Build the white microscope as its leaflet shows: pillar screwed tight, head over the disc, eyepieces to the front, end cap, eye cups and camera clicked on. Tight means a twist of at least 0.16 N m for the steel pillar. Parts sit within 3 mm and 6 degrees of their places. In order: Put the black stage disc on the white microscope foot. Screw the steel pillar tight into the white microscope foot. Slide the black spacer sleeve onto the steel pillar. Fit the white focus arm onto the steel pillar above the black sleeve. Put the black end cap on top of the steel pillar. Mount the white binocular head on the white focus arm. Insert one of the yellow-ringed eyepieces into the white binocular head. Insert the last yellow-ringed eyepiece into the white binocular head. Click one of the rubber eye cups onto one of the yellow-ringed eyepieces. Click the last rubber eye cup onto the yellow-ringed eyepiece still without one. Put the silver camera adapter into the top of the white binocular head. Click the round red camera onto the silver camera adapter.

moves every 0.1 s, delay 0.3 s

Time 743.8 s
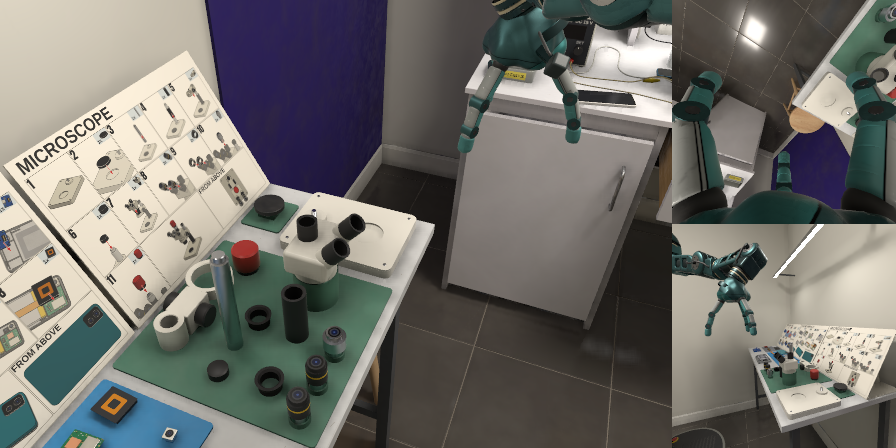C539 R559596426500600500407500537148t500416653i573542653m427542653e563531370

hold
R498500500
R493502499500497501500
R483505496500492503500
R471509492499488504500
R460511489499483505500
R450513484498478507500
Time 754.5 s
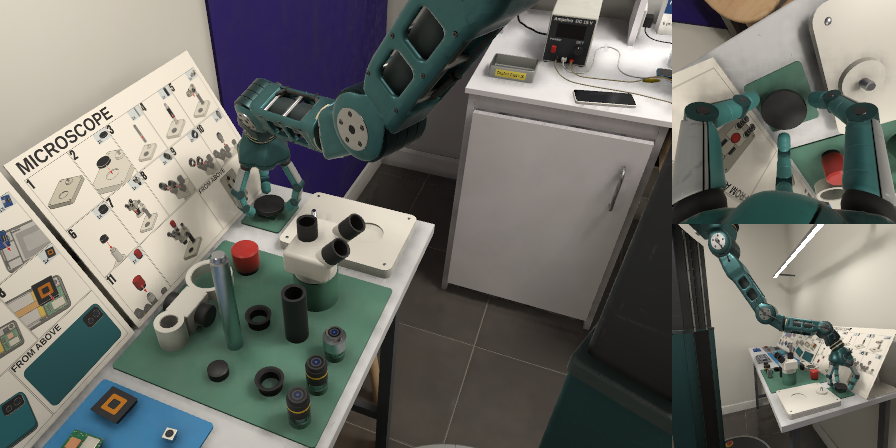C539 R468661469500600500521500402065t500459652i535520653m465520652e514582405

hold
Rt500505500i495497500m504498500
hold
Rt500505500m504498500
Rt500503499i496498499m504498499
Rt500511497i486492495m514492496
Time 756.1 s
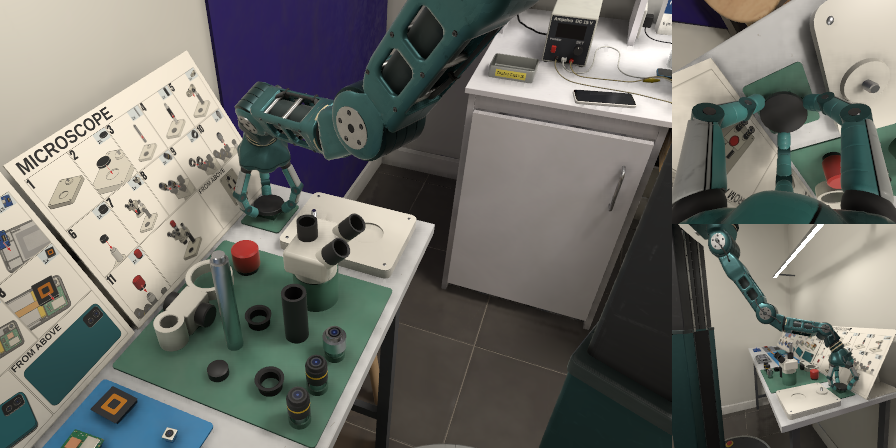C539 R468661469500600500521500402052t500465652i529517652m470517652e514582405

R501473500i490494497m510494497e501479499
R501474500e501480499
R500478500e500479500
R499480500e499478501
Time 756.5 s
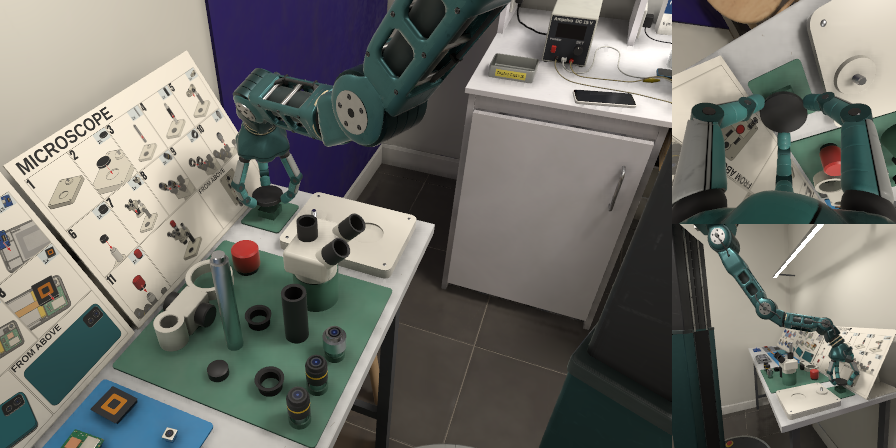C539 R468653469500600500521500402053t500465652i530517652m470518652e514574405

R499485500e497477502
R500493500
hold
hold
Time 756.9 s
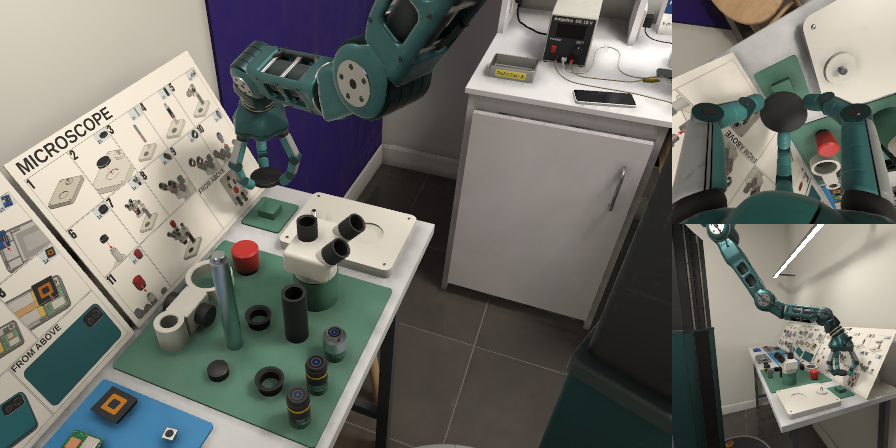C539 R468644469500600500521500402053t500465652i530517652m470518652e514564405

hold
hold
R507500497
R515500494500501500500
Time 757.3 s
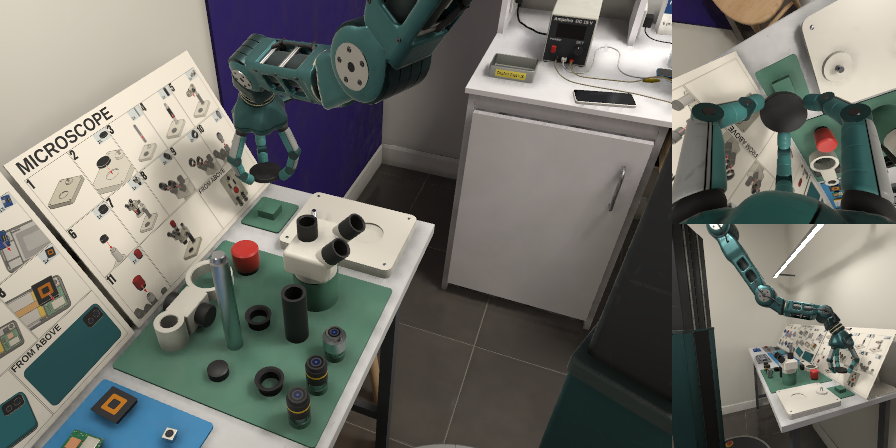C539 R468643469500600500521500402053t500465652i530517652m470518652e513564405

R525501491
R532503488500501500500
R540506483
R546510480
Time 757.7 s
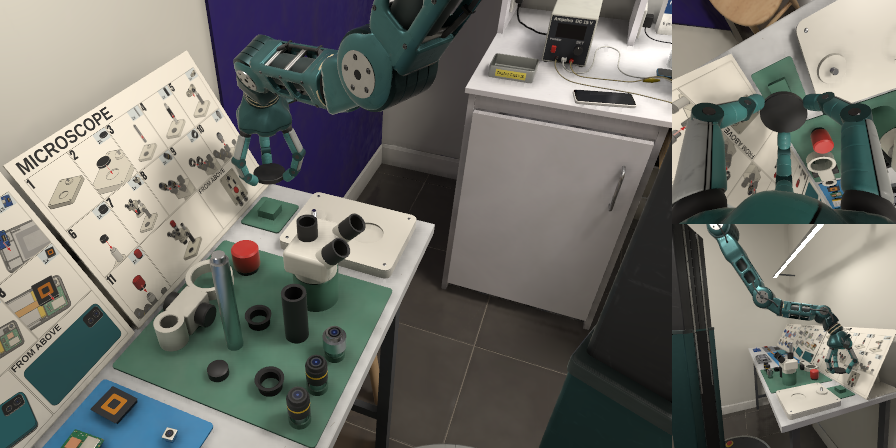C539 R472643467500600500520500402053t500465652i530517652m470518652e519567401

R548514478
R547516479500501500500
R542517481
R537518483
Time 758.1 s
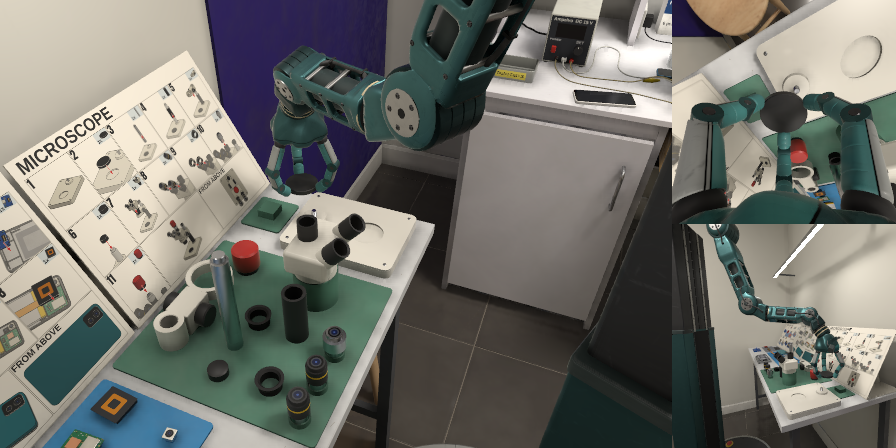C539 R490646460500600500520500402053t500465652i530517652m470518652e532574388

R531516487
R524514489
R516512493
R510511496500501499500
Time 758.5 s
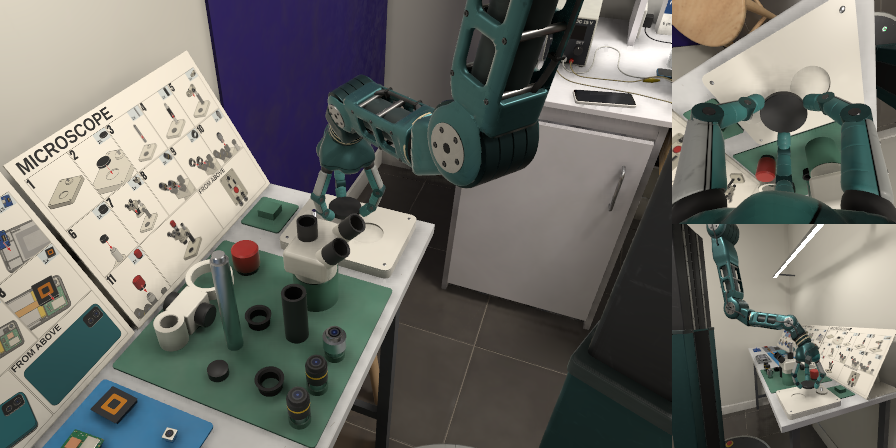C539 R509654451499600500519500402053t500465652i530517652m470518652e540576378

R505506498
hold
R500500500
hold
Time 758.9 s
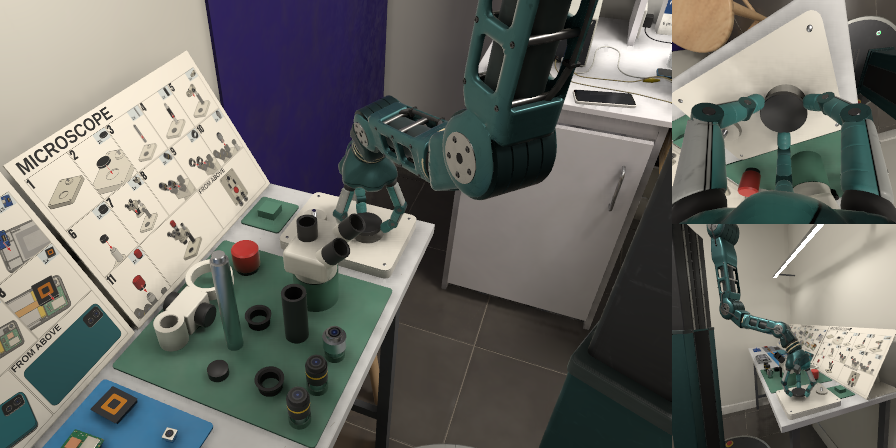C539 R514659449500600500518500402053t500465652i530517652m470518652e541576376

hold
R499502501
R499505501
R499506500
R500504500
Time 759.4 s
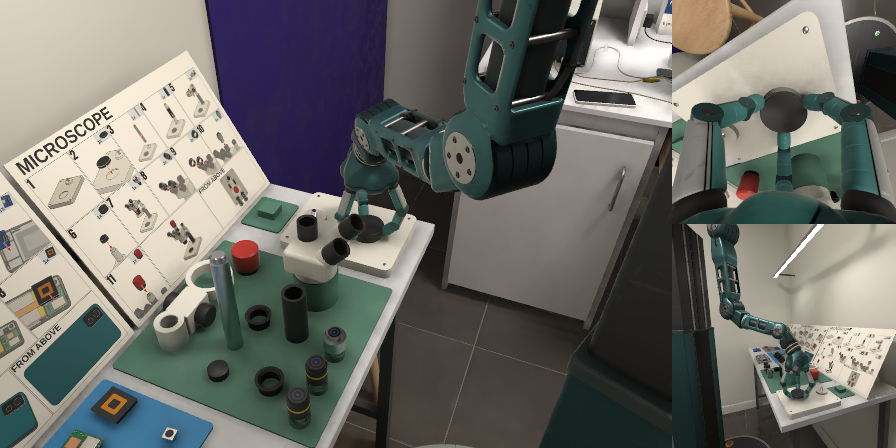C539 R514660449500600500518500402053t500465652i530517652m470518652e541576376

R500502500
hold
hold
R500500500t500508498i489494497m511494497
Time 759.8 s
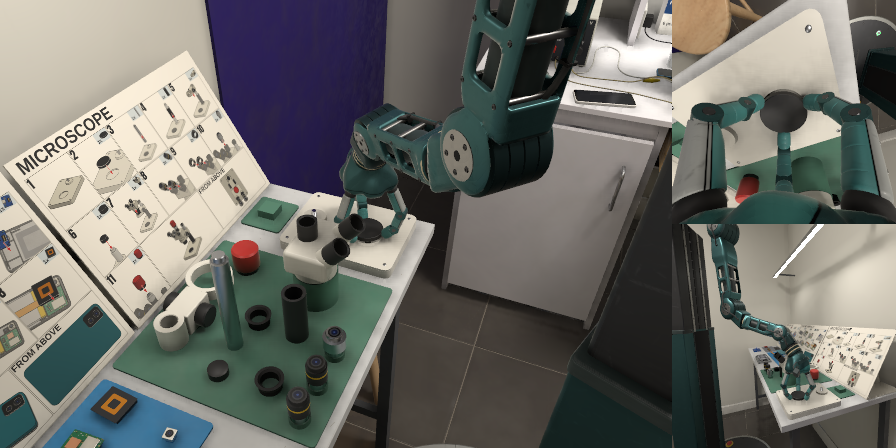C539 R514661449500600500518500402053t500465652i529517652m470518652e541576377

hold
hold
hold
Rt500505499i493496498m507496498
Rt500501500i499499500m501499500
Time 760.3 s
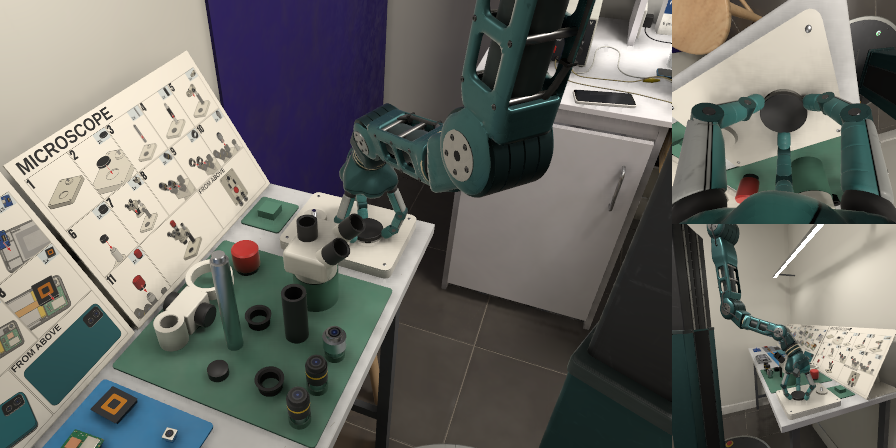C539 R514661449500600500518500402052t500465652i529517652m470518652e541576377

Rt500499500i501500500m499500500
Rt500499500i501501500m499501500
Rt500498500i502501500m498501500
Rt500498500i502501500m498501500
Rt500497500i503502500m497502500
Rt500498500i503502500
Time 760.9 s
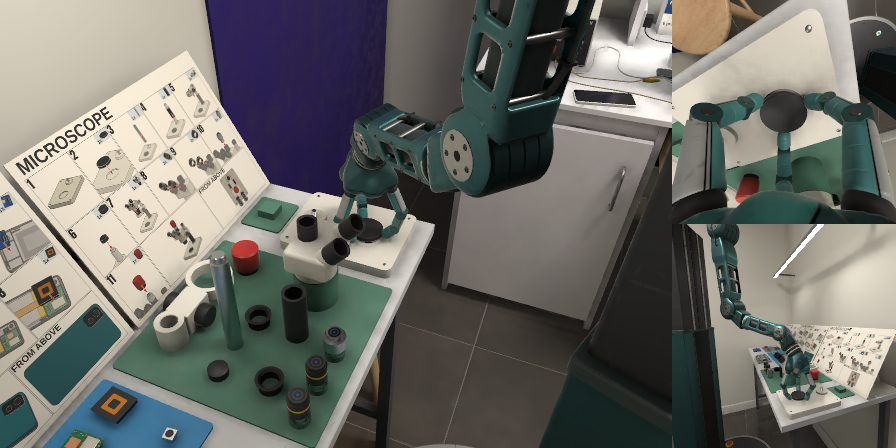C539 R514661449500600500518500402057t500463652i531518652m468519652e541576377

Ri503502500
Rm498501500
hold
hold
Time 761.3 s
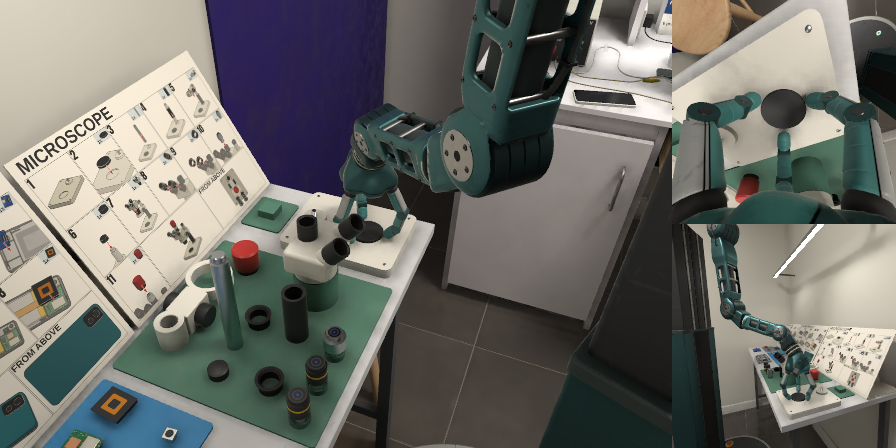C539 R514661449500600500518500402063t500461653i534520652m465520652e541576377

R500491500
R499480500500499500500
R497468497m501500500
R494460493500498500500
R488456487
R483455481500499500500t500499500
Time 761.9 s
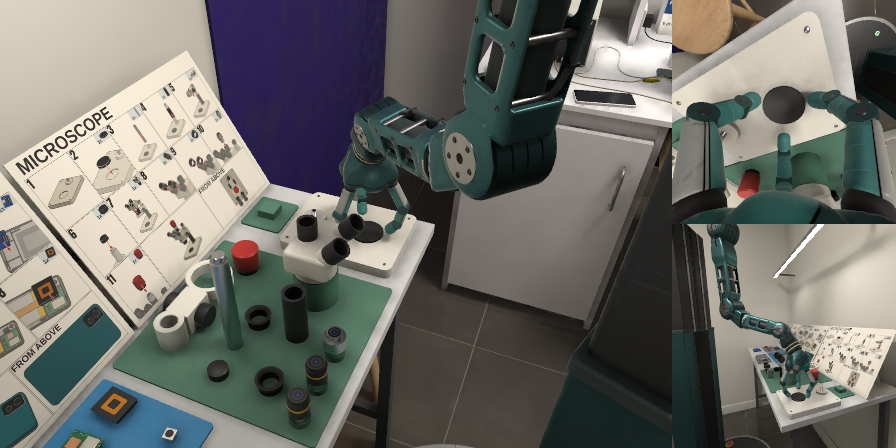C539 R513655449500600500519500402064t500461653i535520652m464521652e542576373

R479458476499499500500
R475462472499499500500
R472467468
R470471465
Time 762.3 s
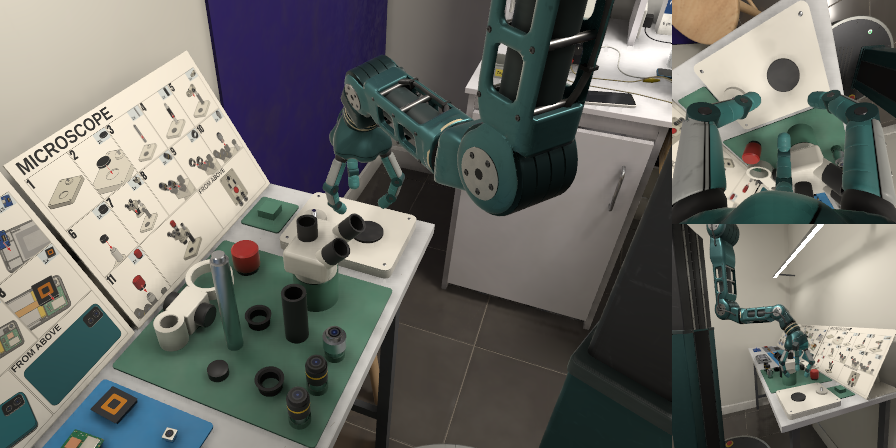C539 R508636443500600501521501402064t500460653i535520652m465520652e546576368

R468476463499499500500
R467480461
R466484460
R465487459
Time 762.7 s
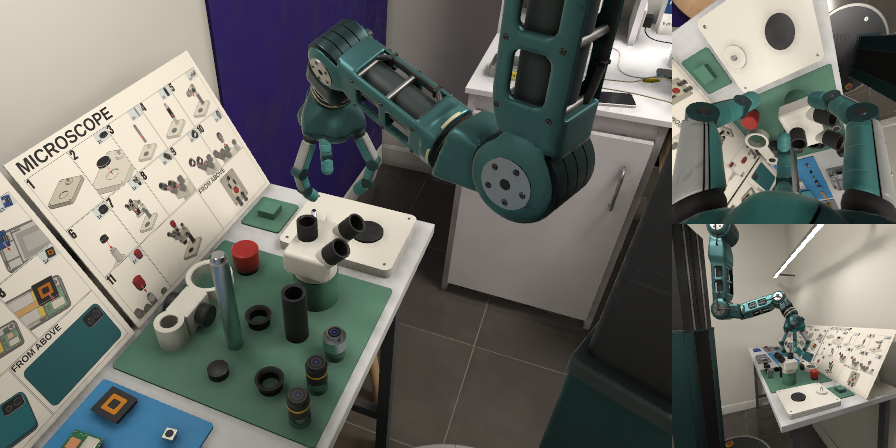C539 R496622429500600501522501402064t500460653i535520652m465520652e548576368

R465490459
R466493460
R468497462
R472499466
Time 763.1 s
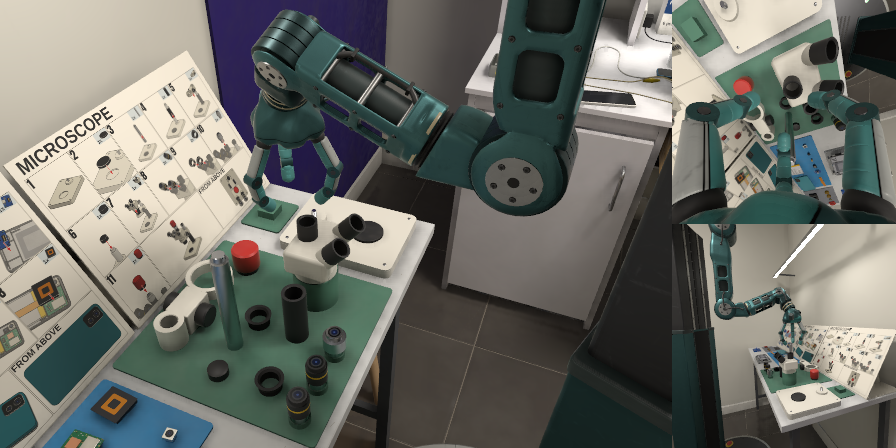C539 R481615412500600501522501403064t500460653i535520652m465520652e544576372

R477500472
R482501478
R488503485499501500500
R493504490
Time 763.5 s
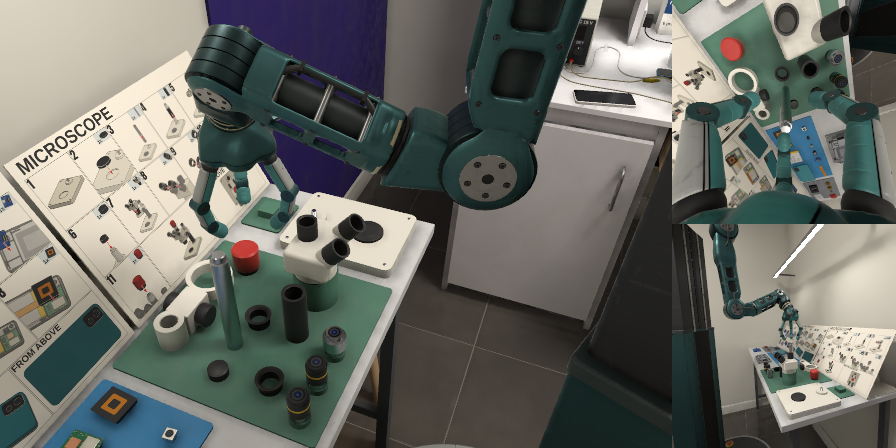C539 R468614395500600501522501403064t500460653i535520652m465520652e535575373

R496503495
hold
hold
hold
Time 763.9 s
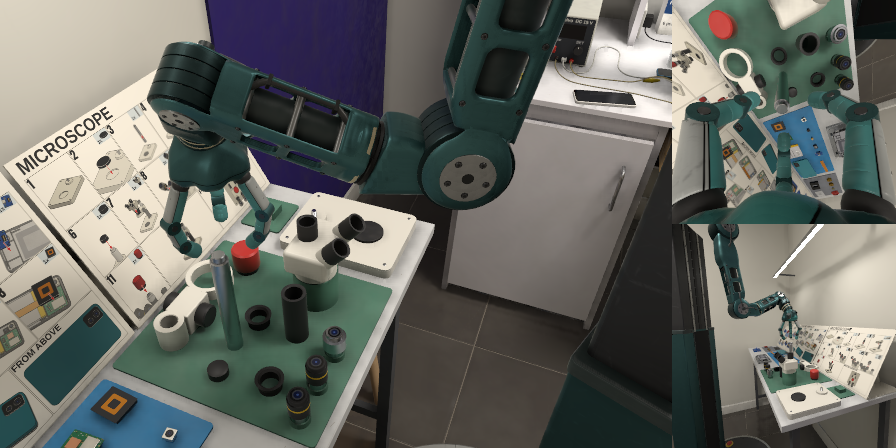C539 R464615390500600500521500402064t500460653i535520652m465520652e531575372

R497509500t500506500i496497500m504497500
R494520500t500511500i491495500m509495500
R495529500t500511500i490494500m510494500
R498534500t500507498i491495498m509495498
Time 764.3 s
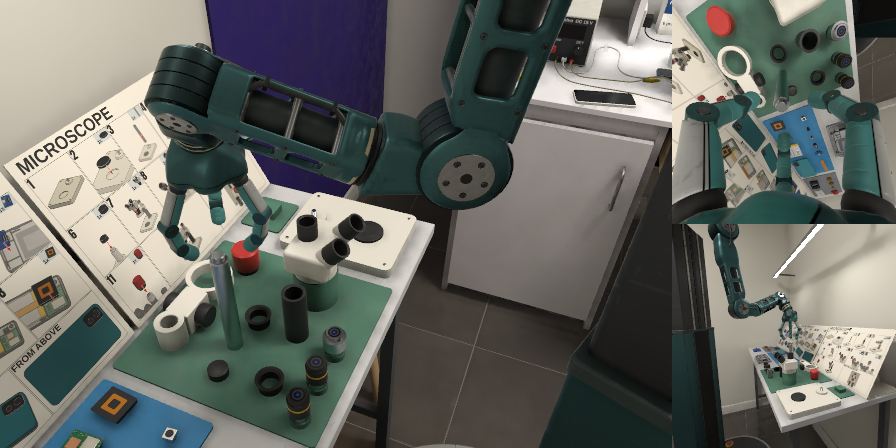C539 R463617390500600500521500402062t500461653i534520652m466520652e531575372

R500537500t500501500i499500500m501500500
R501536500500500501500t500502500i498499500m502499500
R501530500t500512497i486492495m514492495
R500524500t500501501i500500501m500500501
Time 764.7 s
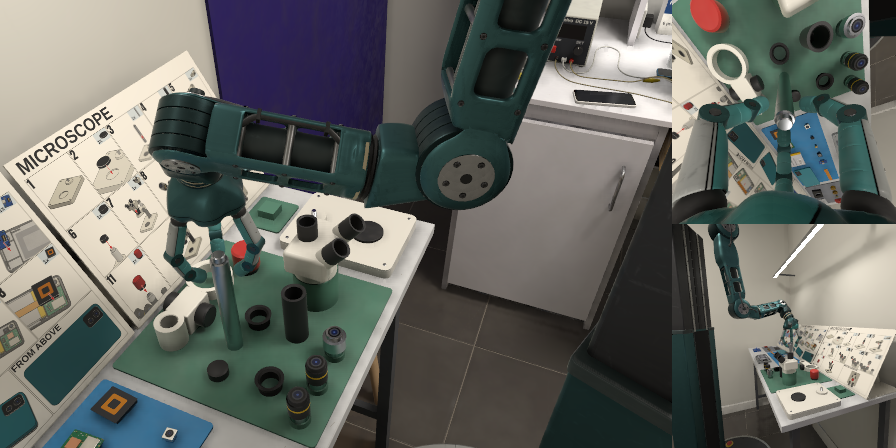C539 R462631390501600500521500402040t500471651i524514651m476514651e531575372

R499517500t500497501i502501501m498501501
R500512500i507504503m493504503
R500506500
hold
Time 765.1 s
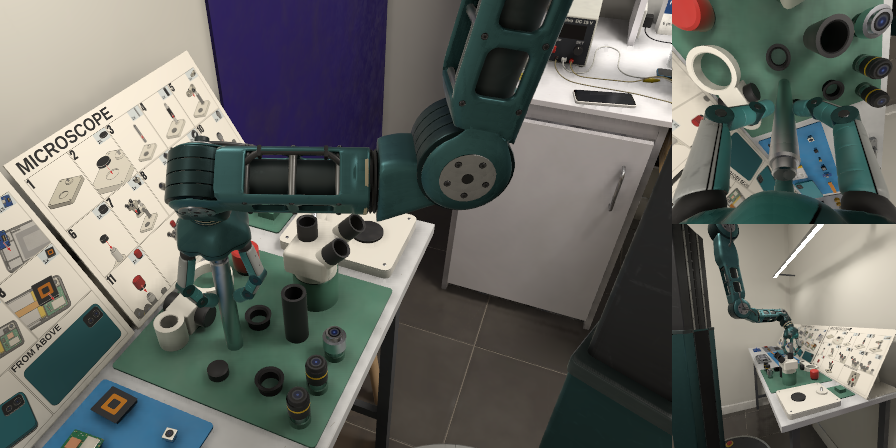C539 R462642390500600500521500402034t500474652i521512651m478512651e531575372

hold
Rt500503500i497499500m503498500
Rt500505500i495497500m505497500
Rt500505500
Rt500505500i495497500m505497500
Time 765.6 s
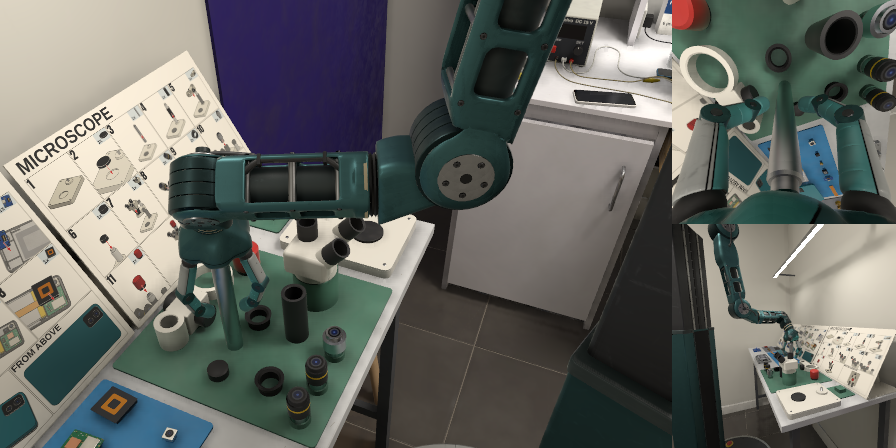C539 R462643390500600500521500402039t500472653i524514653m476514653e531575372

Rt500505500i495497500m505497500
Rt500505500i495497500m505497500
Rt500505500i495497500m505497500
Rt500505500i500500499m501500500
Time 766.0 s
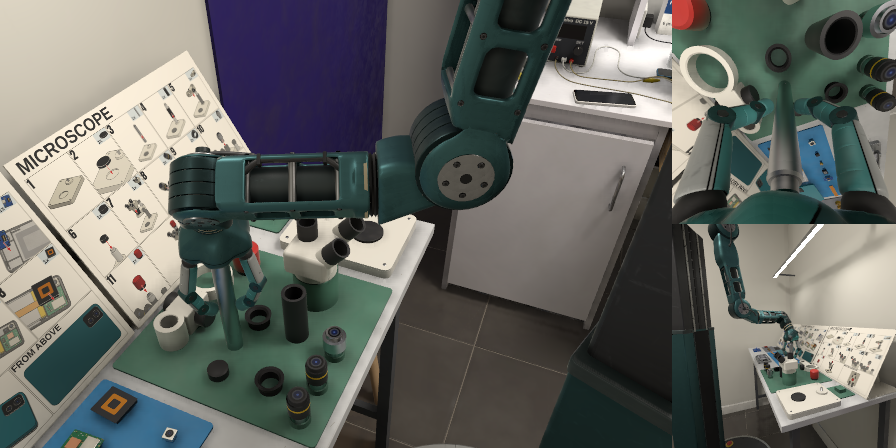C539 R462643390500600500521500402025t500479653i518510653m482510653e531575372

Rt500508496i488493494m512493494
Rt500516491i477487486m522487486
Rt500522486i470482478m530483478
R500500500i471483479
Rt500521488
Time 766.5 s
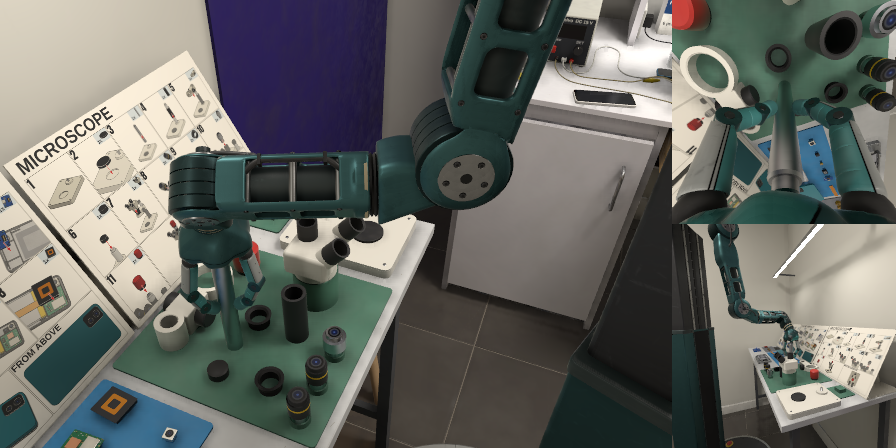C539 R462644390500600500521500402019t500483652i516509653m484509653e531575372

Rm529484480
hold
R500498500
R500491500
R500484501
R501480505500499500500
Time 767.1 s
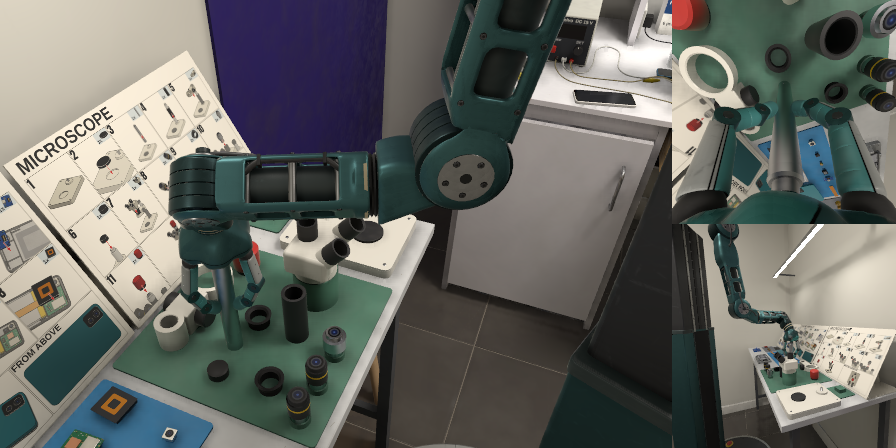C539 R462644390500600500521500402018t500483652i516509652m485509652e531575372

R504478510500497500500
R508476520500496500500
R511475530500497500500
R514476540500498500500
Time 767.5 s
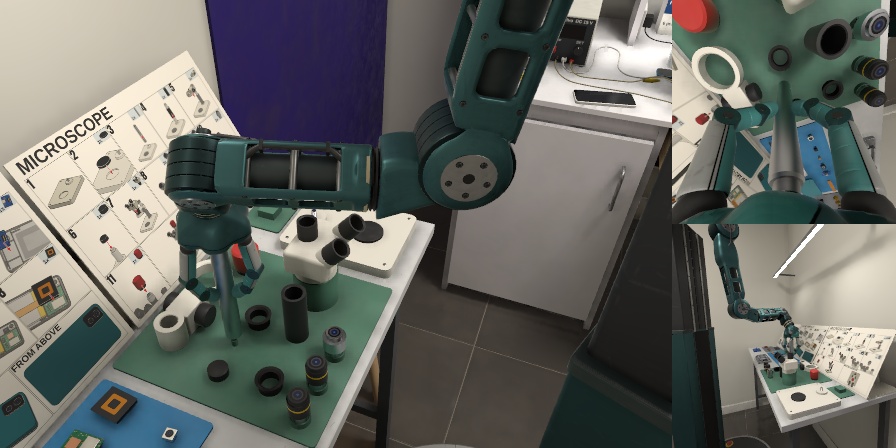C539 R463636392500600500523500403018t500483652i516509652m485509652e533575373

R516479547500498500500
R518484551501498500500
R519489552501498500500
R520494553
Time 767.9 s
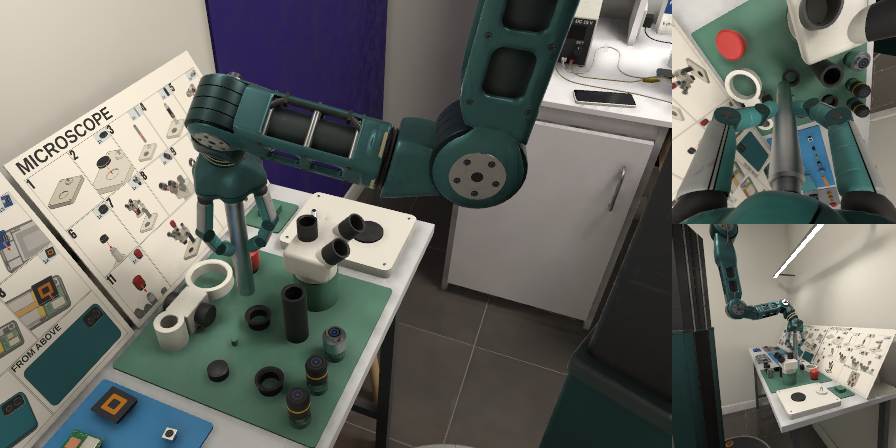C539 R468626408500600499527499404018t500483652i516509652m485509652e537576374

R520498553501499500500
R520503552
R520506551
R520508547
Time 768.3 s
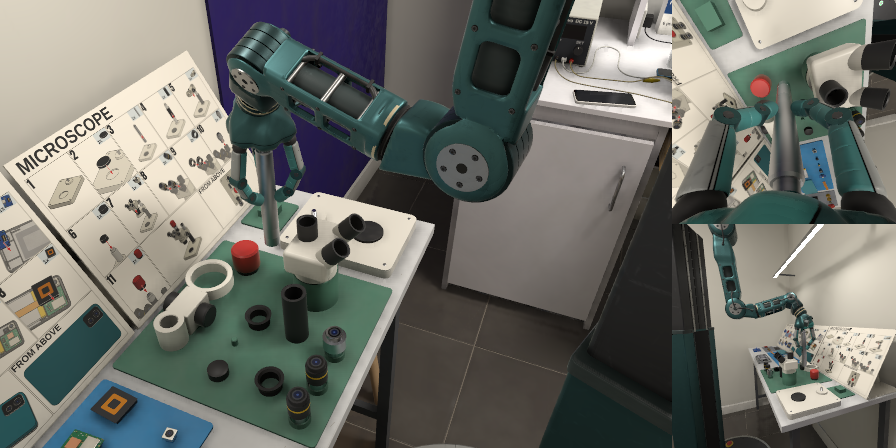C539 R477624431500600499529499404018t500483652i516509652m485509652e536575377

R518509541
R515509534
R511508526501501500500
R507508517
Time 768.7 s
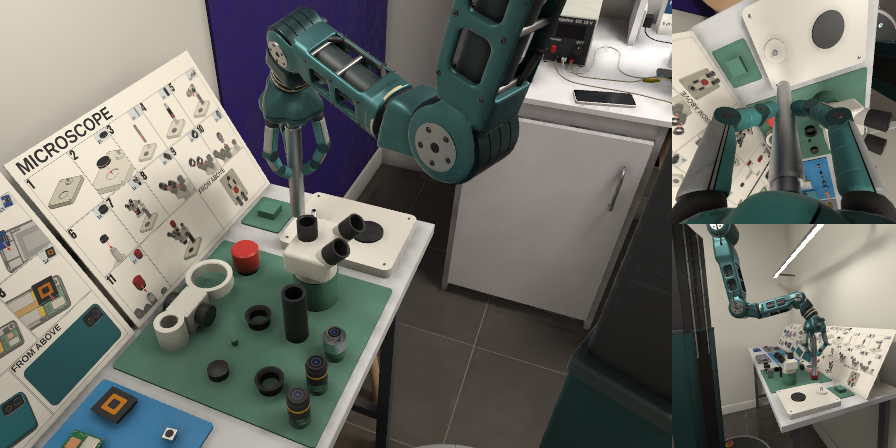C539 R485628451500600499530499404018t500483652i516509652m485509652e533574384

R505507509i471484480m529485480
R502504503500501500500i471484480m529485480
Ri471484480m529485480
R500499500i471484480m529485480
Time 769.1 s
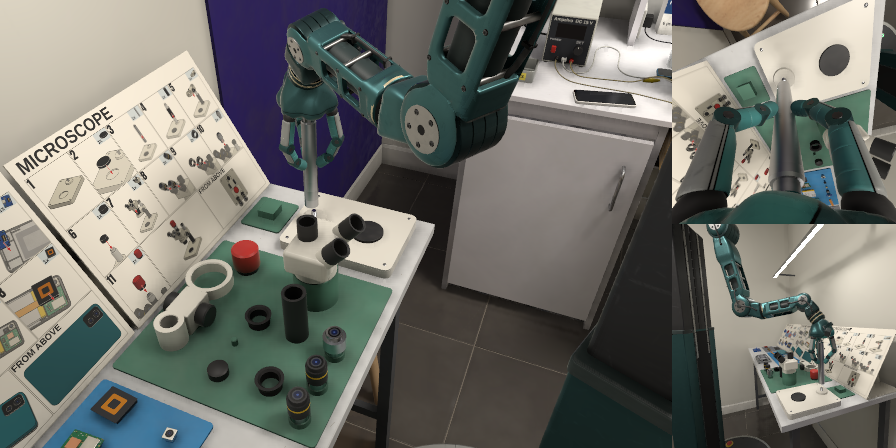C539 R489632460500600500529500404018t500483652i516509652m485509652e532574388

Ri471485480m529485480
Ri471485480m529485480
R500503499500500499500i471485480m529485480
R500506499i471485480m529485480
R500507500499500499500i471485480m529485480
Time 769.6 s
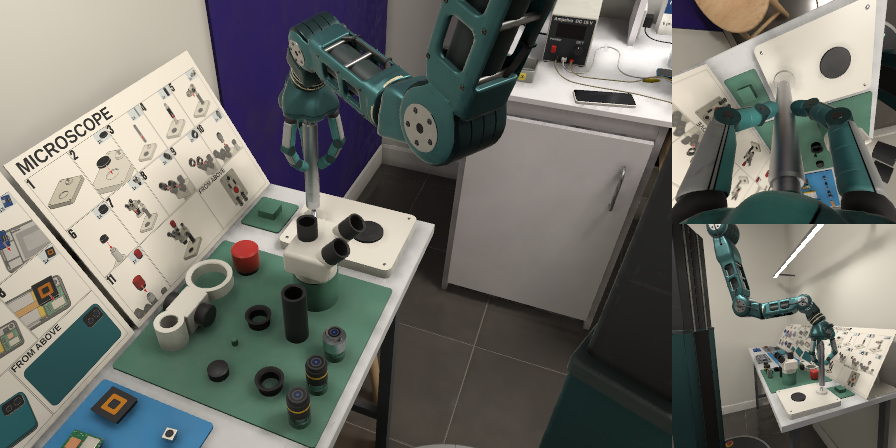C539 R489632460500600500528500404018t500483652i516509652m485509652e532574388

R499506501i471485480m529485480
R500506500i471485480m530485480
R500505500i471485480m530485480
Ri471485480m530485480
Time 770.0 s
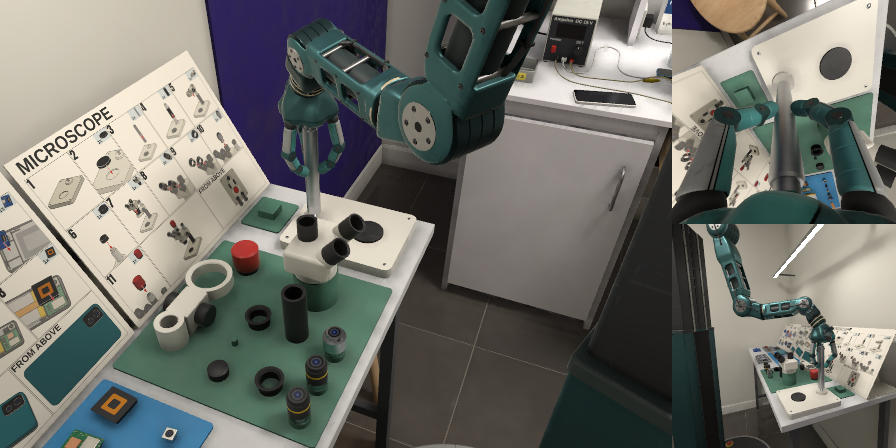C539 R489635460501600499528498404018t500483652i516509652m485509652e531573389

R500500499i470485480m530485480
Ri471485480m530485480
Ri471485480m530485480
Ri471485480m529486480
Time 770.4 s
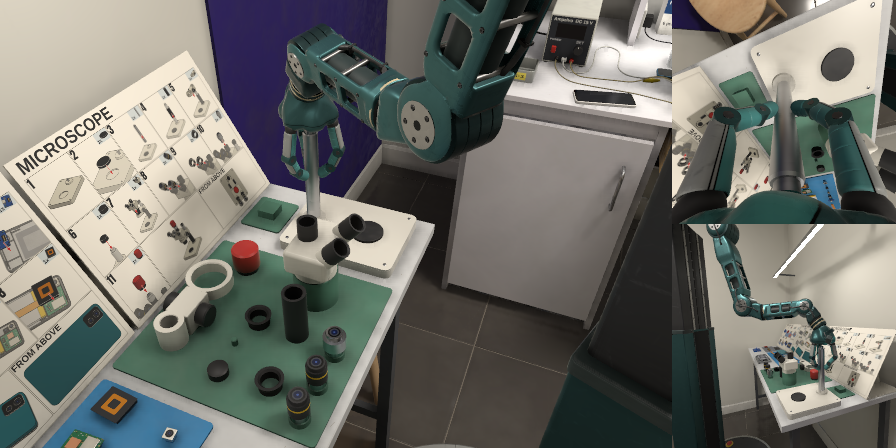C539 R489637460501600499528499404018t500483652i516509652m485509652e531573389

Rt500520489i472486481m529486481
Ri472486481m528486481
R500500499501500501500t500519489i472486481m528486481
R501500499501503501500i472486482m528486482
R501500499500520500500t500519490i472486482m528487482
R500501499499539499500i472486482m528487482
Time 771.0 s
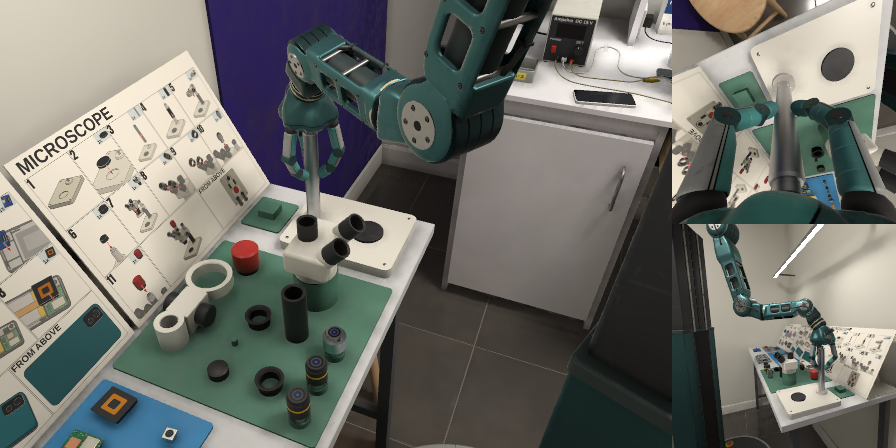C539 R489637460501600499528499404018t500483652i516509652m485509652e531573389

R500501499500549499500i473486482m528487482
R500501499500553500500i473486482m528487482
R500501499500553500500i473487482m528487482
R500501499500553499500i473487482m528487482
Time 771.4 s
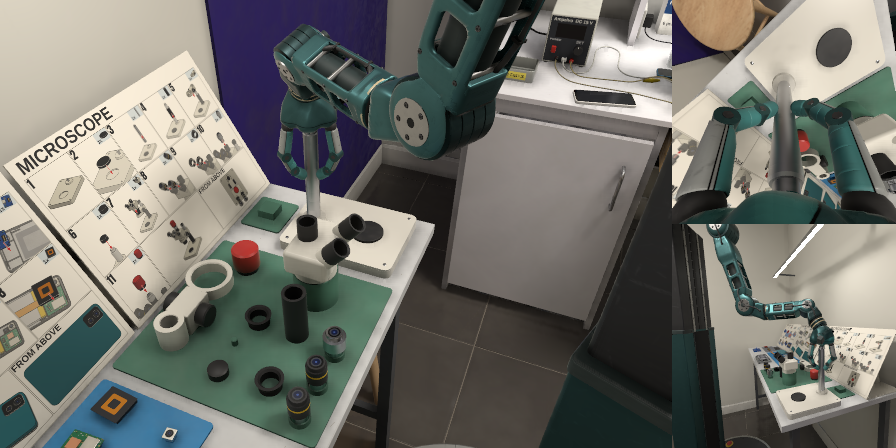C539 R489637460500600499481499402018t500483652i515509652m485509652e527572392

R499501499500553499500i473487482m528487482
R499501499499553499500i473487482m528487482
R499501500499553499500i473487483m528487482
R499501500499553499500i473487483m528487482
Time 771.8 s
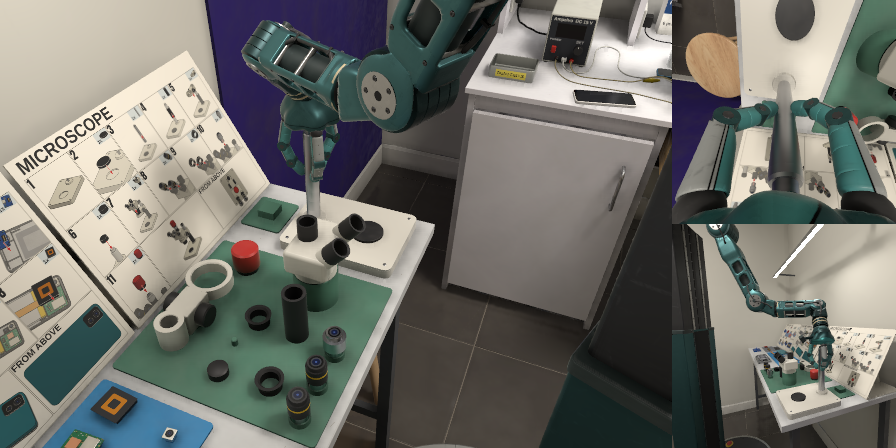C539 R490637460499600500417500444018t500483652i515509652m485509652e518567401

R499501500499553500500i473487483m528487482
R499501500499553500500i473487483m528487482
R499501500499553500500i473487483m528487482
R499501501499553500500i473487483m528487482
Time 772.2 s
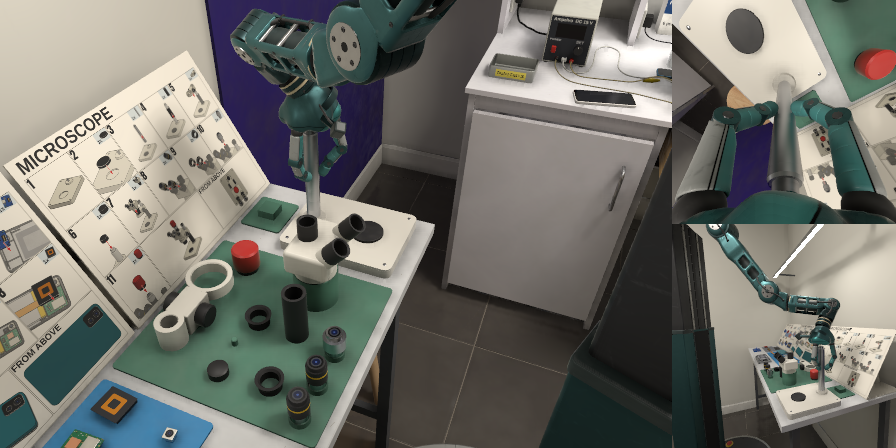C539 R490637460500600500404500528018t500483652i515509652m485509652e511558414

R499501501499553500500i473487483m528487482
R499501501500553500500i473487483m528487482
R499501501500553500500i473487483m528487482
R500501501500554501500i473487483m528487482
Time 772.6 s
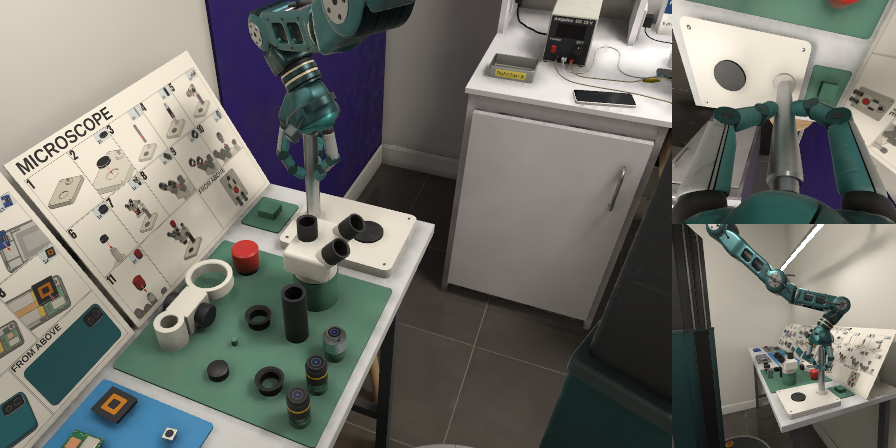C539 R490637459501600500443501582018t500483652i515509652m484509652e511550424

R500501501500553501500i473487483m528487482
R500501501500553501500i473487483m528487482
R500501501500553500500i473487483m528487482
R500501501500553500500i473487483m528487482
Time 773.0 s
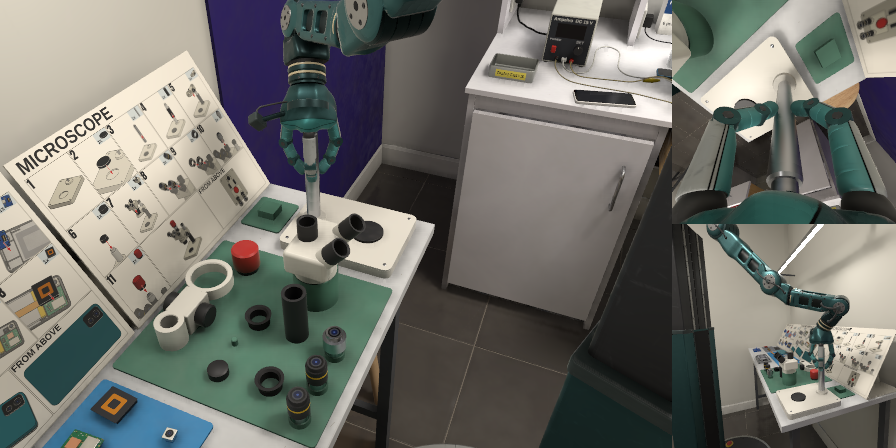C539 R490637459501600500517500599018t500483652i516509652m484509652e519556421

R501501501500554501500i473487483m528487482
R501501501501554501500i473487483m528487482
R501501501501553500500i473487483m528487482
R501501501501553500500i473487483m528487482
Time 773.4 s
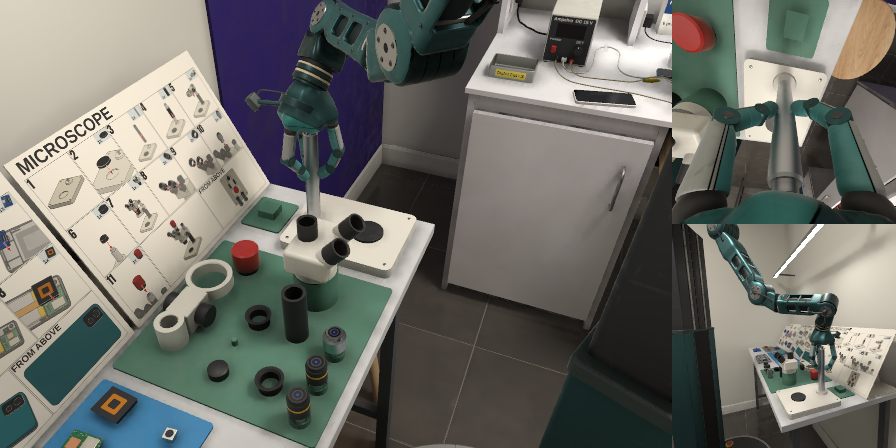C539 R489637459501600499587500550018t500483652i516509652m485509652e527565410

R501501500501553500500i473487483m528487482
R501501500501553500500i473487483m528488482
R502501500501551500500i472487483m528487482
R501501499501548500500i472487483m528488482
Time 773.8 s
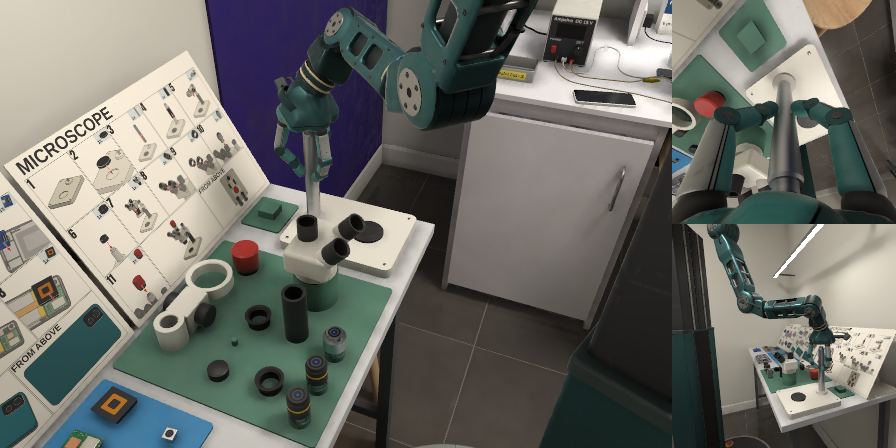C539 R489637460501600499599499484018t500483652i516509652m484509652e532571397

R501501500501534500500i472487483m528488482
R501501500501515500500i472487482m528488481
Rt500518490i472487482m528488482
Ri472487482m528488482
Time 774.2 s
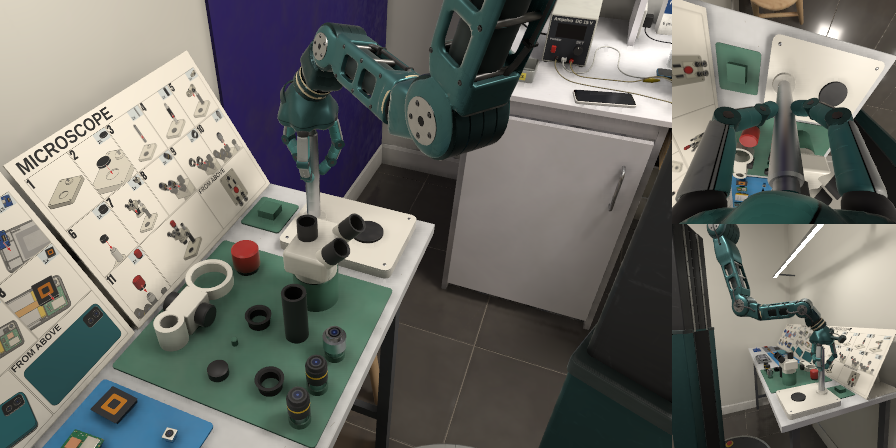C539 R489637460500600499569499427018t500483651i516509652m484509652e533573390

R500499500500500500500i472487482m528488482
Ri472488482m528488482
Ri472488482m529488481
Ri472488482m528488482
Ri472488482m528488482
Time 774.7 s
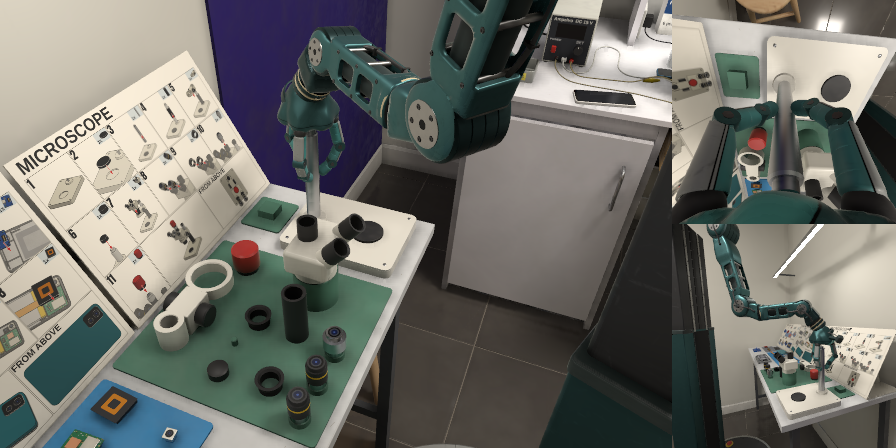C539 R489637460500600499566499425018t500483651i516509652m484509652e533574389

Ri472488482m529488482
Ri472488482m529488481
Ri472488482m529488481
Ri472488482m529488481
R500500500t500511495i482492491m518493491
R501501499t500502499i497499499m503499499
R501502499t500499500i501500500m499500500
Rt500499500i501501500
R501502499500492500500t500498500i501501500m499501500
R501502499499474499500t500498500i502501500m498501500
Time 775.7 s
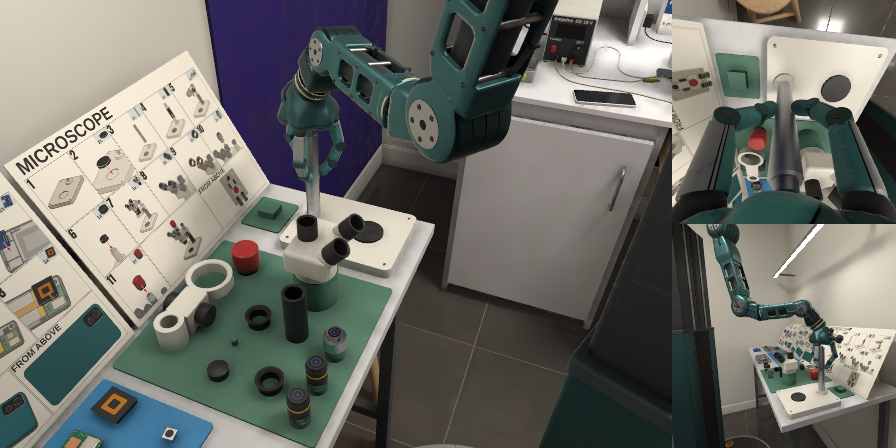C539 R489637460500600500566500425021t500482652i517510653m483510653e533574389

R501501500499460499500t500494500i505503500m495503500
R500500501500452501500t500494500i504502500
R500499501500448501500m497502500
R499499502500446501500t500499500
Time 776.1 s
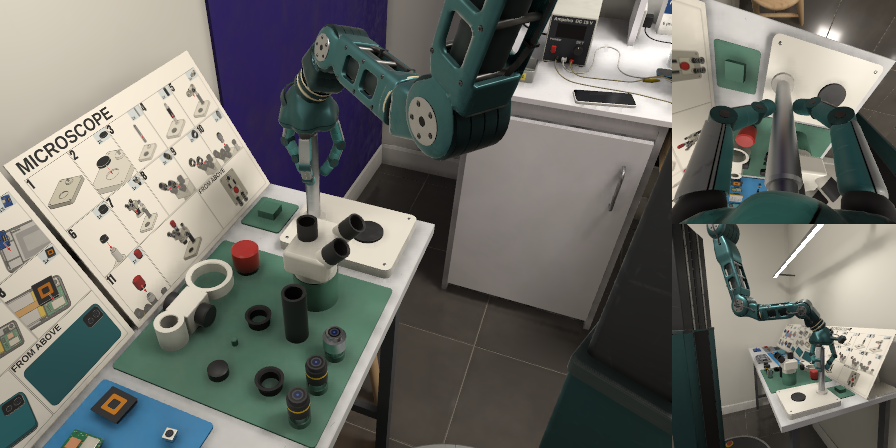C539 R490638459501600499587498451028t500478652i519511653m481511653e533573392

R499500502500446501500
R499500501500447500500
R500499501499447500500
R500499500499446500500
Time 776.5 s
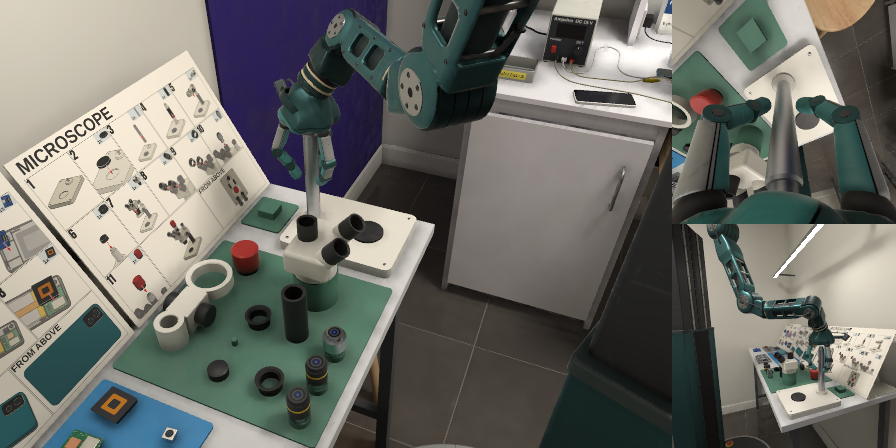C539 R490638460500600500596500527034t500474652i522513653m478513653e530569404

R500500500500447500500
R499500500500447500500
R499499501500447499500
R499499500500446499500
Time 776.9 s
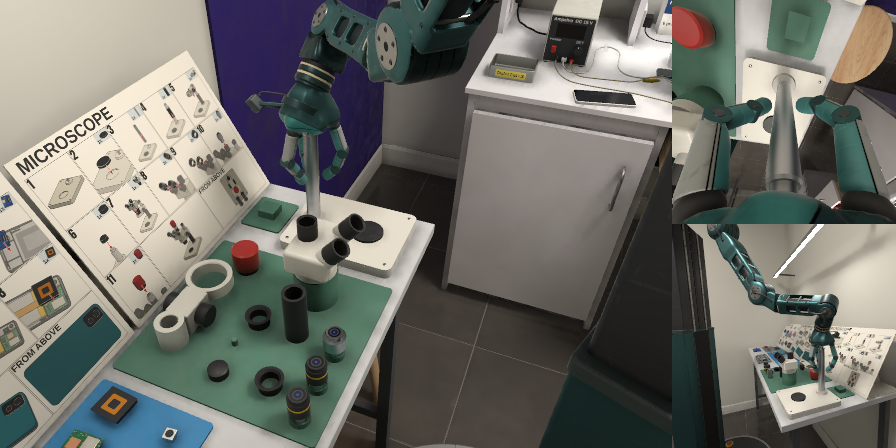C539 R490638460500600500549500587034t500474652i522513653m478513653e523561417

R500500500499447500500
R500500500499447500500
R500499500500447500500
R499499499501446500500
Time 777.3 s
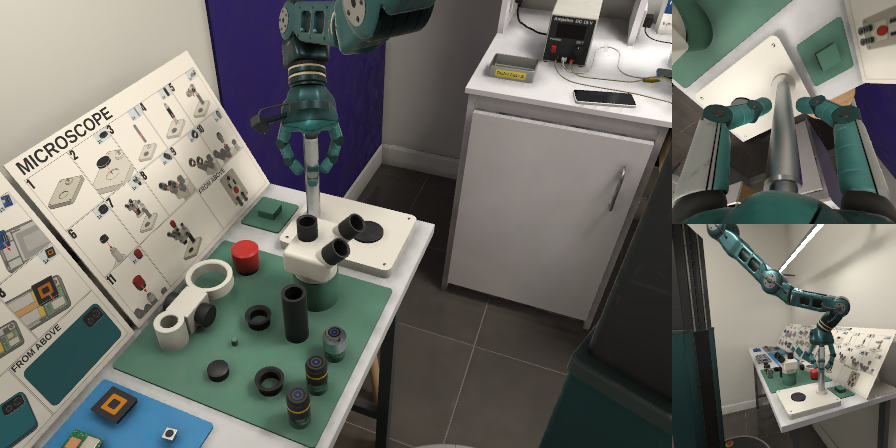C539 R490638460500600499463501593034t500474652i522513653m478513653e514551425

R499500499501446500500
R500500499500447500500
R500500499500447500500
R500500499501447500500
